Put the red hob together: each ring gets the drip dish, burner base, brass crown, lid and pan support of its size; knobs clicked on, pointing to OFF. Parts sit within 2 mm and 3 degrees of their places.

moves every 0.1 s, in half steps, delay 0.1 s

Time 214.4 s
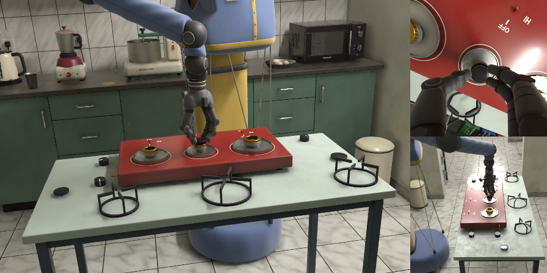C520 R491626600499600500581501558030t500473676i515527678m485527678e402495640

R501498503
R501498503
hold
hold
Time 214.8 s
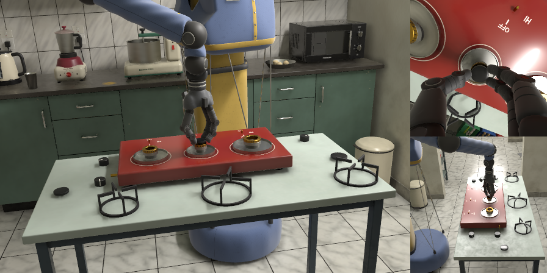C520 R491627600499600500582501558030t500473676i515527678m485527678e402495640

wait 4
R501500503
R501502503
R501502503
R503502504
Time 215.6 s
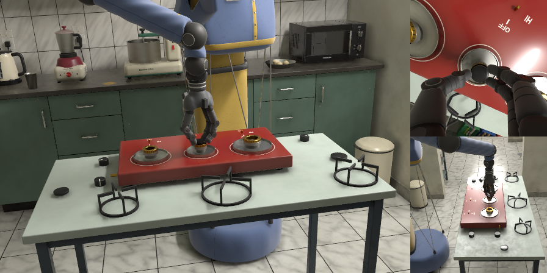C520 R491627600499600500582501558030t500473676i515527678m485527678e402495640

R503502504
R501500503
R501498503
hold
hold
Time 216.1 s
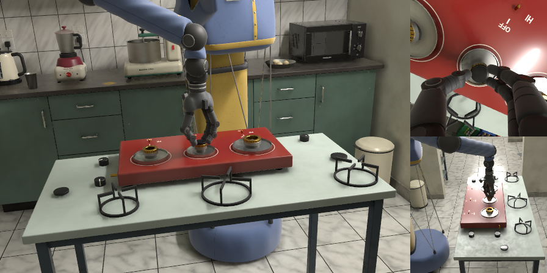C520 R491628600500600500581501558032t500472677i515527678m485527678e402496640

Rt500504499i500496499m500497499
Rt500499500i500500501m500499500
Rt500498500i500502500m500502500
Rt500497500i500503500m500503500
Rt500497500i500504500m500504500
Rt500492500i500508500m500508500
Rt500489500i500510500m500510500
hold
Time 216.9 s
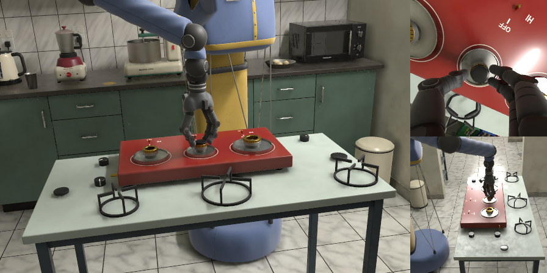C520 R491628600499600500582501558045t500466677i515534678m485533678e402496640

hold
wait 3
R501496503
R501492503
R501486503
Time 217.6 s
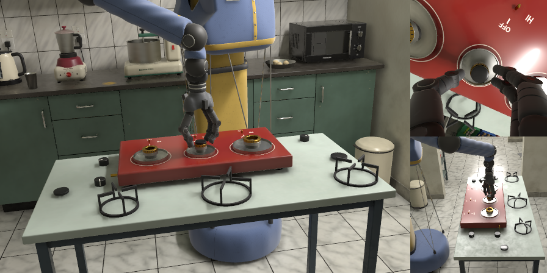C520 R491628600499600500581501558058t500459677i515540678m485539678e402496640

R501478503
R501472503
R501464503
R501468503
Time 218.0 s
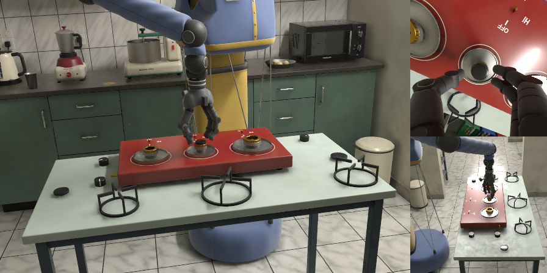C520 R491625600500600499581501558058t500459677i515540678m485539678e401495641

hold
R502494501
hold
hold
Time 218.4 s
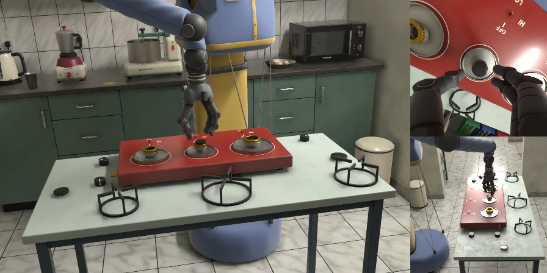C520 R491621600500600499581501558058t500459677i515540678m485539678e401493641

R511490504t500492500i500508500m500508500e503494495
R524482507t500490500i500510500m500510500e515490490
R542484507500498500500
R559492510500496500500
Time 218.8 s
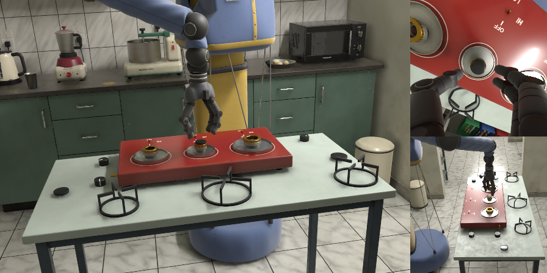C520 R493619600500600499582501558069t500453677i515545678m485545678e402492640

R581494511500496500500
R593494513500496500500
R602496514e582500456
R603498512500496500500e584500457
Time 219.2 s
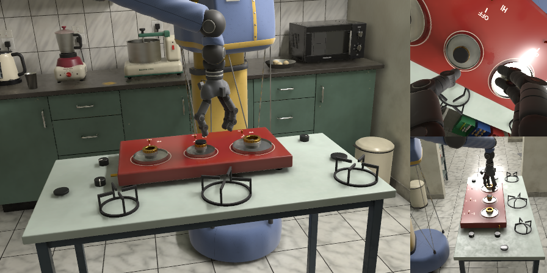C520 R508618601500600500580501560077t500449677i515549678m485549678e414492633

R600498510500496500500e583504462
R596500508500496500500e581510465
R596496505e584506469
R596498505501496498500e582506473
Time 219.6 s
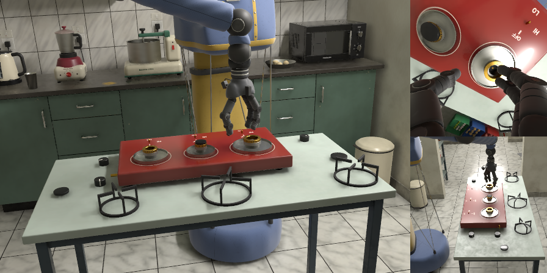C520 R530619602499600500578501562077t500449677i515549678m485549678e433492624

R598498509501496498500e584508476
R597498511498496499500e585510479
R599496512498496499500e589508481
R599496512498496499500e588508485
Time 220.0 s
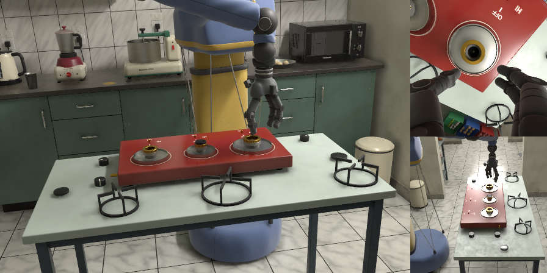C520 R550619603500600500577500564077t500449677i515549678m485549678e452493618

R601494513500496500500e593508490
R599494512500496500500e590508491
R601494508498496499500e590506495
R597502511498496499500e591514498
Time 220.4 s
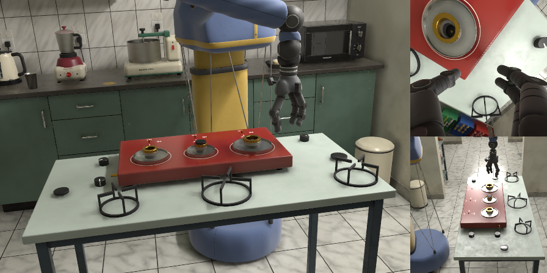C520 R571618604500600500575500566077t500449677i515549678m485549678e472493615

R599492507499496497500e591500501
R601494508501496498500
R600502510500496500500e609480511
R598502509498496499500
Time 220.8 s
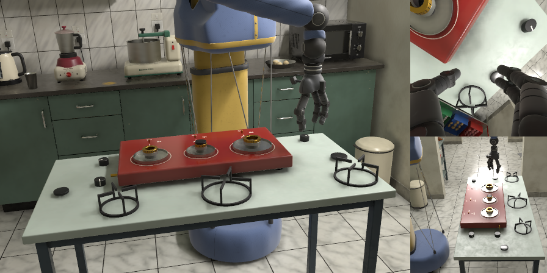C520 R592618605500600501573499569077t500449677i515549678m485549678e492494615

R595504510498496499500
R584520513
R563550510498498499500
R536574506e547548515
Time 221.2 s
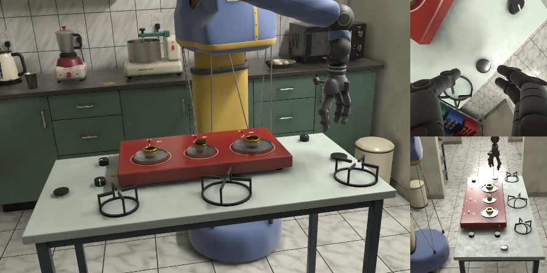C520 R613621607500600501571499570077t500449677i515549678m485549678e513494618

R514582503
R503576502
R498564503
R498546503
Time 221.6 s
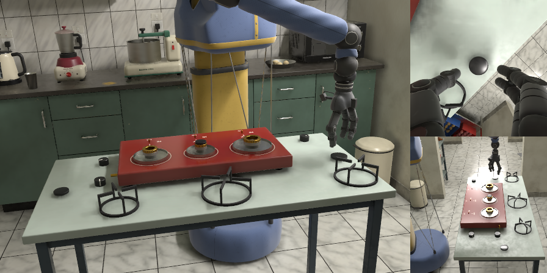C520 R617637607500600501571500571077t500449677i515549678m485549678e521504620

R498530503
R499516502
R500506500
hold
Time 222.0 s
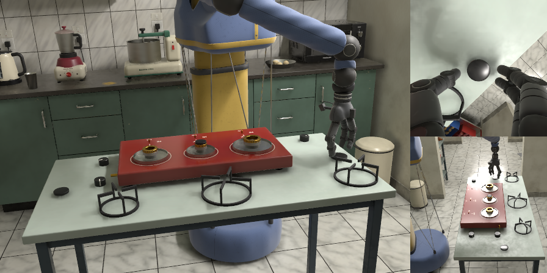C520 R617645607500600500571500571077t500449677i515549678m485549678e522509621

hold
hold
R499498502
R498504503
R498508503
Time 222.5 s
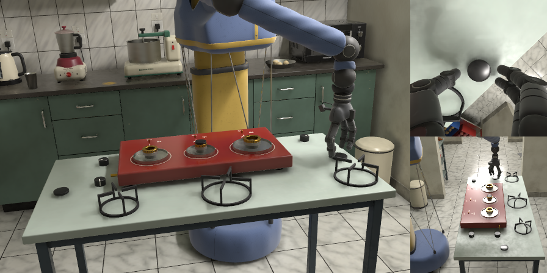C520 R617645607500600500571500571077t500449677i515549678m485549678e521509621

R497508501
R498508499
R499508502
R501508503
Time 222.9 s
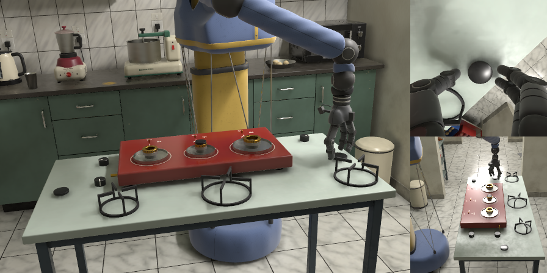C520 R616648606500600500571500571077t500449677i515549678m485549678e521511621

R501506503
R501508503
R501508503
R501508503
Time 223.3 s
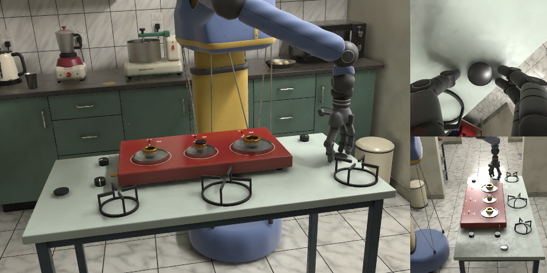C520 R616650606500600500571500571077t500449677i515549678m485549678e521512621

R501508503
R501498503
Rm500501500
hold
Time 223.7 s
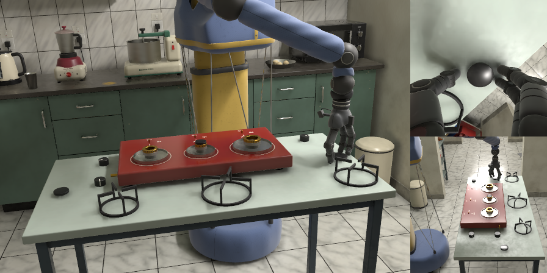C520 R616651606500600500571499571077t500449677i515549678m485549678e522513621

hold
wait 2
Rt500505500i500495500m500495500
R501500503t500512500i500488500m500488500
Rt500512500i500488500m500488500
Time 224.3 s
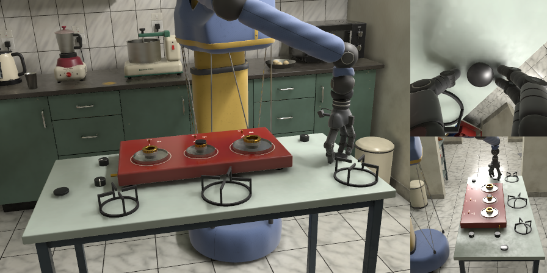C520 R617651606500600500571499571076t500450677i515549678m485549678e522513621

Rt500512500i500488500m500488500
Rt500511500i500488500m500501500
Rt500503499i500498499m500498499
Rt500506498i500499499m500494499
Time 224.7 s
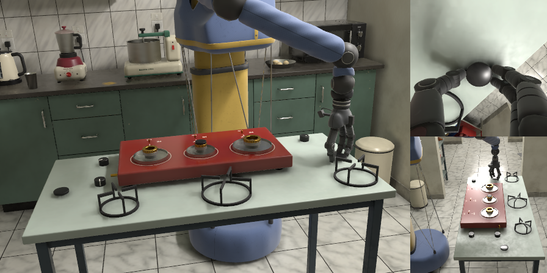C520 R617650606500600500571500571053t500462677i515536678m485538678e522513622

Rt500508497i500496498m500490498
R501498503m500492499
R501494503t500509498i500493499m500491499
R501488503
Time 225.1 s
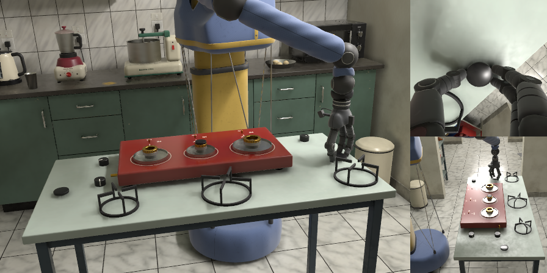C520 R617651606500600500571500571052t500463676i515537677m485538678e522513622

R501476503
R500466504
R502454505
R503444504
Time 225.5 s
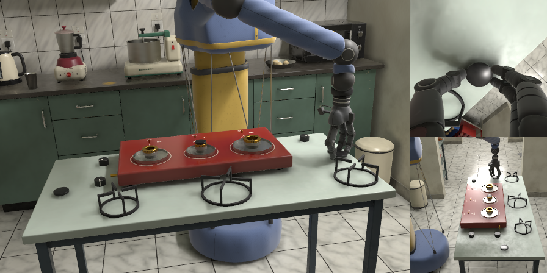C520 R617648606500600500571500571051t500463676i515536678m485537678e521511621

R503434502
R499430502
R497428501500502500500e492458493
R492430502502504501500e490458494
